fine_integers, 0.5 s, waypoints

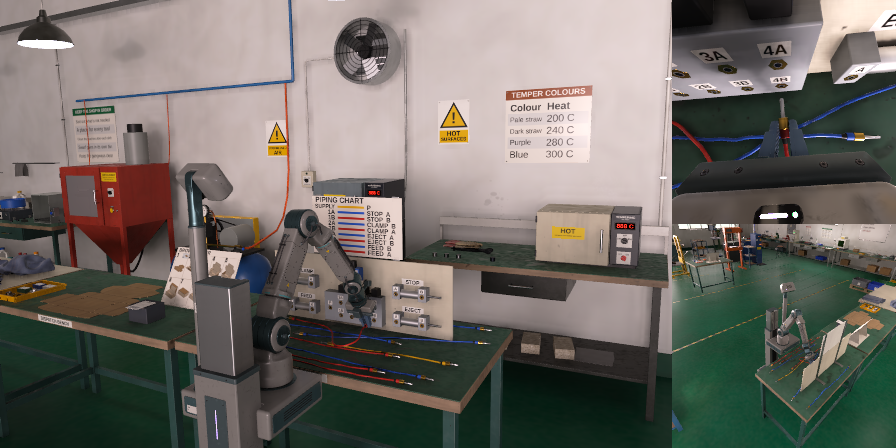R 593 -82 880, 50 0 -87, 0 -100 0, 14. Base. Camera -1316 -1062 1625, 85 50 -16, 50 -87 -3
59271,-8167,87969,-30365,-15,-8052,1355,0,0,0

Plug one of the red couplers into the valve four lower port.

60226,-8276,88003,-30389,243,-8197,698,0,0,1
